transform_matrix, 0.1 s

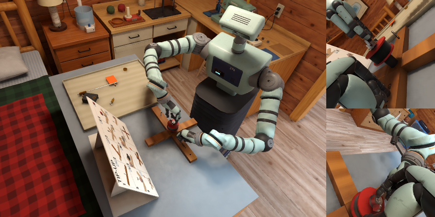R 544 -14 102, -1 0 -100, -16 99 0, 23, tips 13 12 104, 14 60 105, 6 36 62. L 566 71 29, 10 -33 -94, -25 91 -34, 0, tips 18 -37 67, 14 -40 105, 5 -36 63. Base. Camera 1104 385 913, -52 -43 -74, -69 72 7
right matrix: -0.987 -0.161 -0.007 0.544 -0.161 0.987 0.000 -0.014 0.007 0.001 -1.000 0.102; gripper: 0.023; thumb: 0.013 0.012 0.104; index: 0.014 0.060 0.105; middle: 0.006 0.036 0.062
left matrix: -0.964 -0.248 0.096 0.566 -0.265 0.906 -0.330 0.071 -0.005 -0.343 -0.939 0.029; gripper: 0.000; thumb: 0.018 -0.037 0.067; index: 0.014 -0.040 0.105; middle: 0.005 -0.036 0.063
base: 0.000 0.000 0.000

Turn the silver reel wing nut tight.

right matrix: -0.987 -0.159 -0.006 0.563 -0.159 0.987 -0.001 -0.014 0.006 0.000 -1.000 0.100; gripper: 0.026; thumb: 0.013 0.013 0.104; index: 0.013 0.067 0.106
left matrix: -0.964 -0.251 0.088 0.566 -0.265 0.911 -0.317 0.073 0.000 -0.329 -0.944 0.015; index: 0.016 -0.034 0.102
